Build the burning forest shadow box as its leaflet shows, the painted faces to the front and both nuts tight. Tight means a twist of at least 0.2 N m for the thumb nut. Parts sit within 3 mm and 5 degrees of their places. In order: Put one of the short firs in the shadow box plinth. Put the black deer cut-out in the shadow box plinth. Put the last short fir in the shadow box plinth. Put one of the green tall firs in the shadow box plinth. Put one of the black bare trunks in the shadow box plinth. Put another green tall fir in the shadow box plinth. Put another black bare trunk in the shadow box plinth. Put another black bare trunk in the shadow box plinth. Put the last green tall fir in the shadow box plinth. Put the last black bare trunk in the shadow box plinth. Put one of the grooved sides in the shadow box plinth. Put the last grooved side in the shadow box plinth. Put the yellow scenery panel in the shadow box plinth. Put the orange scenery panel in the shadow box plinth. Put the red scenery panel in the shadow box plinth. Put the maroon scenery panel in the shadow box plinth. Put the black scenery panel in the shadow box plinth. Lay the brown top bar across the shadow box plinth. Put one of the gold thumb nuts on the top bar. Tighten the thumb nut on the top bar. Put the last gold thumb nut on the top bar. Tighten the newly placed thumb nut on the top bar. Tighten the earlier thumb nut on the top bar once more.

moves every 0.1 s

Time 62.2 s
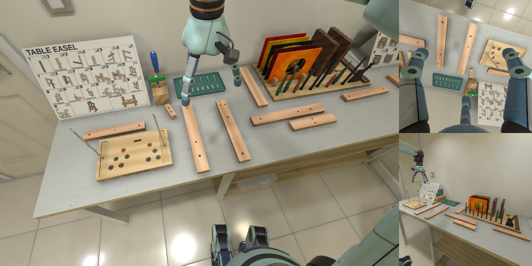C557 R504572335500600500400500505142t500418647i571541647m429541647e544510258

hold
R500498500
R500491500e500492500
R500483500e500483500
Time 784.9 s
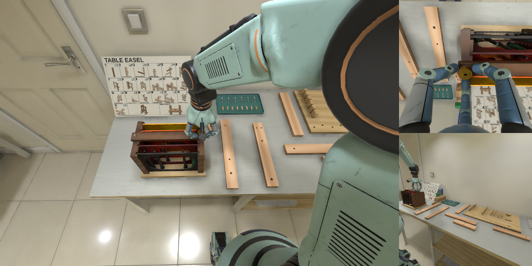C557 R502628334501600501413500548030t500477647i520512646m480511646e537514272

hold
Rt500505500i496497500m504498500
Rt500501500i500499500m504497500
Rt500503499i497498499m503498499
Rt500506497i493496496m507496496
Rt500505498i493496497m506497497
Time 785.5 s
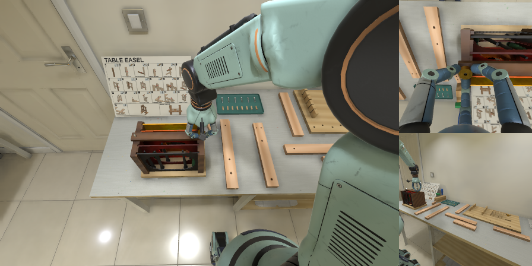C557 R502628334501600501413500548022t500481647i517510646m484509647e537514272

Rm505497497
R500500500
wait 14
R500500500500504500500
R500500500500518500500
R500500500500532500500
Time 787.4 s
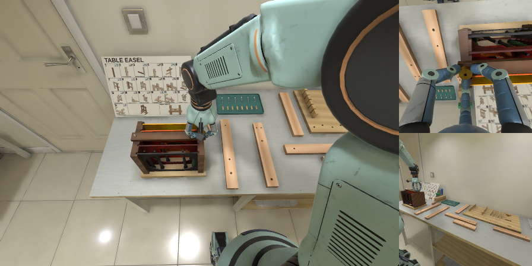C557 R502628334501600501416500554022t500481647i517510646m484510646e537514272

R500500500500538500500
R500500500500540500500
R500500500500540501500t500505498i492497497m506495497
R500500500500539501500t500506497i492497496m507495496
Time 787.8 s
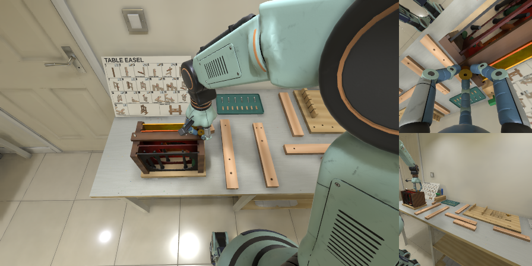C557 R502628334501600500464500593022t500481647i517509646m484510646e537514272

R500500500500540500500i491497496
R500500500500540500500
R500500500500540500500m507494497
R500500500500540500500
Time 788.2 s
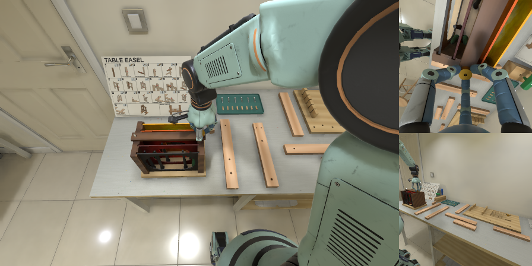C557 R502628334501600500523500597021t500481646i517510646m484510646e537514272

R500500500500540500500
R500500500500540500500
R500500500500540500500
R500500500500539500500
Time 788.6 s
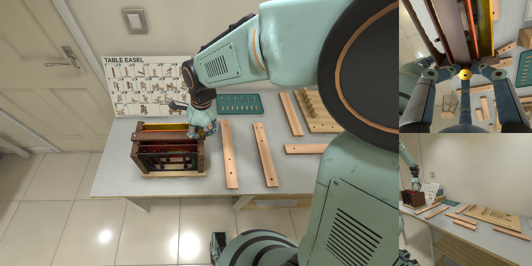C557 R503628334501600499574500567021t500481646i516510646m484509646e537514272

R500500500500540500500
R500500500500540500500
R500500500500540500500
R500500500500540500500
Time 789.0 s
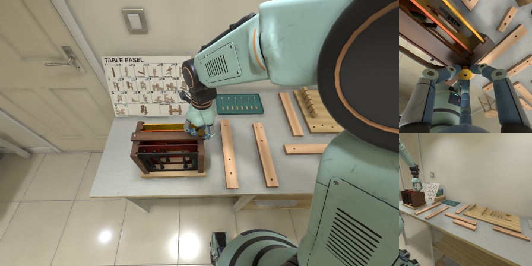C557 R503628333500600499599500513021t500481646i516510646m484509646e537515273

R500500500500540500500
R500500500500539500500
R500500500500535500500
R500500500500521500500
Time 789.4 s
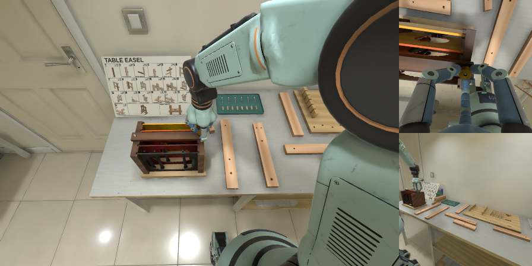C557 R503628333500600499590500457021t500481646i516510646m484509646e537515273

Rt500505498i493497497m507495496
Rt500504499i495498498m505496497
hold
R500500500500500500500t500503499i496498499m504497498
Rt500501500i499499500m501499500
Rt500499500i501501500m499501500
Rt500497500i503502500m497502500
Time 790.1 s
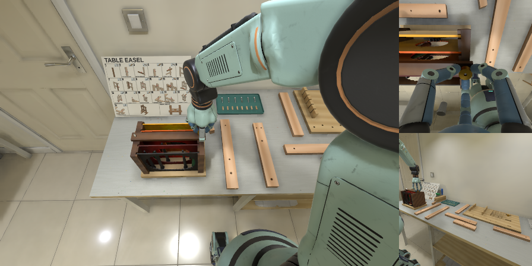C557 R503628333499600499587500451024t500480647i518510647m483510647e537514273

hold
hold
Rt500499500
Rt500499500m499500500
Rt500499500
Rt500499500m499500500
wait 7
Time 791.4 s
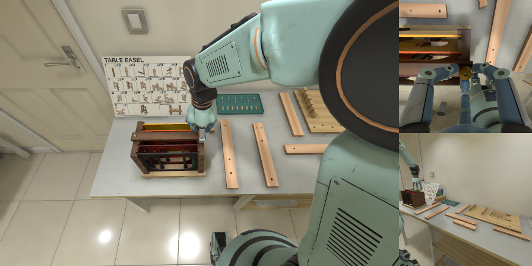C557 R503628333500600499587500451030t500477647i520512647m480511646e537514273

R500500500500497500500
R500500500500486500500
R500500500500475500500
R500500500500470500500
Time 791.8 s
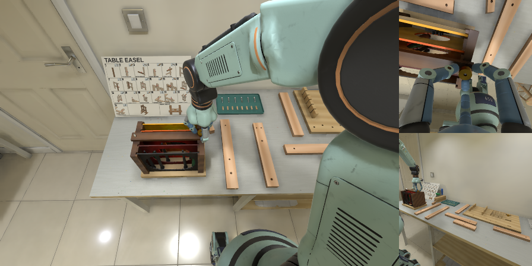C557 R503628333500600499597500476030t500477647i520512647m480511646e537515273

R500500500500469500500
R500500500500470500500
R500500500500470500500
R500500500500469500500
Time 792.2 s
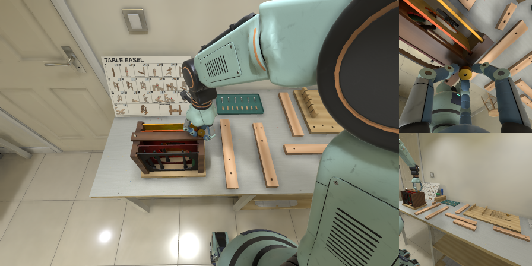C557 R503628333500600499598500522030t500477647i520512647m480511646e537515273

R499500500500470500500
R499500500500470500500
R500500500500469500500
R501500500500469500500
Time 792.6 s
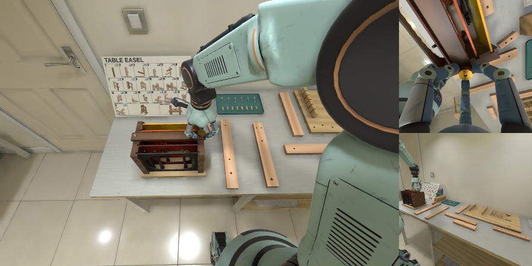C557 R503628333501600499577500563030t500477647i520512647m480511646e537515273

R501500500500469500500
R500500500500469500500
R500500500500470500500
R500500500500470500500
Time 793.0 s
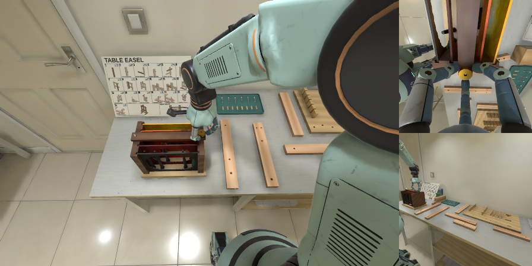C557 R503628334501600500541500591030t500477647i520512647m480511646e537514272

R500500500500470500500
R500500500500469500500
R500500500500469500500
R500500500500470500500
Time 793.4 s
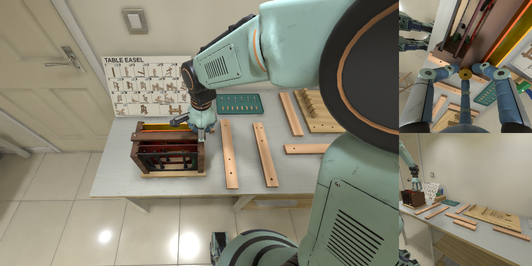C557 R502628334501600500495500600030t500477647i520512647m480511646e537514272

R500500500500470500500
R500500500500469500500
R500500500500469500500
R500500500500470500500
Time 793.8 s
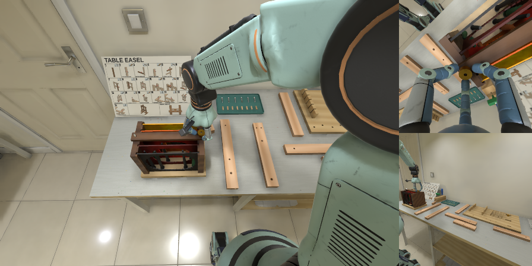C557 R502628334501600501457499590030t500477647i520512647m480511646e537514272

R500500500500469499500
R500500500500469499500
R500500500500469500500
R500500500500473500500
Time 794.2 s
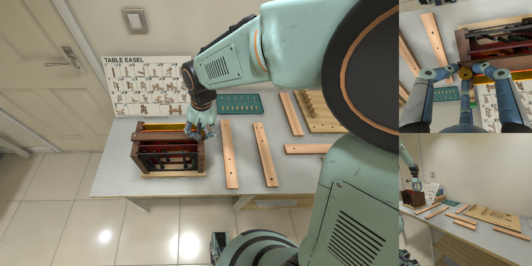C557 R502628334501600501418500557030t500477647i520512647m480511646e537514272

R500500500500484500500
hold
R500500500500499500500
hold
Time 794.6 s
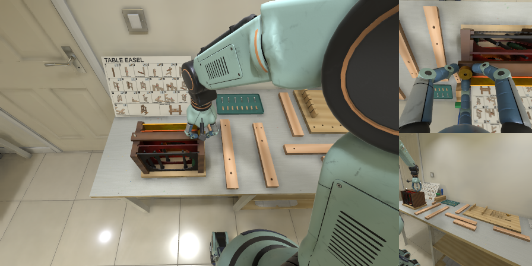C557 R502628334501600501412500548030t500477647i520512647m480511646e537514272

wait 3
Rt500505500i496497500m504498500
hold
Rt500505500i496497500m504498500
Rt500501500i499500500m504498500
Rt500501499i498499499m501500500
